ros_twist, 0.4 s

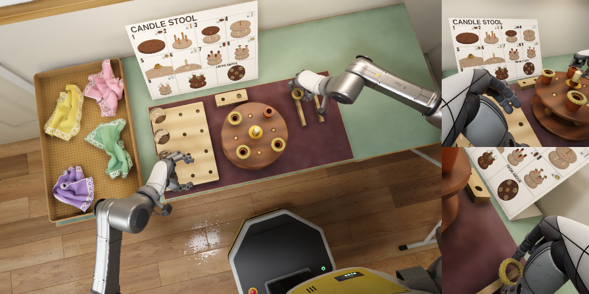R 708 -174 57, 0 0 -100, 88 48 1, 24, tips 14 22 134, 17 76 136, 7 48 70, -11 45 62. L 529 283 192, -13 -60 -79, -98 20 0, 55, tips 13 -15 134, 26 -86 135, 7 -86 136, -11 -43 71. Base. Camera 423 217 1087, 17 -6 -98, -30 -95 0

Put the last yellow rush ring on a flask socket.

right_twist: {linear: {x: -0.001, y: 0.001, z: 0.019}, angular: {x: 0.00, y: 0.02, z: 0.00}}
right_gripper: {position: 0.009}
right_thumb: {thumb_x: 0.000, thumb_y: 0.000, thumb_z: 0.000}
right_index: {index_x: 0.000, index_y: 0.000, index_z: 0.000}
right_middle: {middle_x: 0.000, middle_y: 0.000, middle_z: 0.000}
right_ring: {ring_x: 0.000, ring_y: 0.000, ring_z: 0.000}
left_twist: {linear: {x: 0.000, y: 0.000, z: 0.000}, angular: {x: 0.00, y: 0.00, z: 0.00}}
left_gripper: {position: 0.055}
left_thumb: {thumb_x: 0.000, thumb_y: 0.000, thumb_z: 0.000}
left_index: {index_x: 0.000, index_y: 0.000, index_z: 0.000}
left_middle: {middle_x: 0.000, middle_y: 0.000, middle_z: 0.000}
left_ring: {ring_x: 0.000, ring_y: 0.000, ring_z: 0.000}
cmd_vel: {linear: {x: 0.000, y: 0.000}, angular: {z: 0.000}}
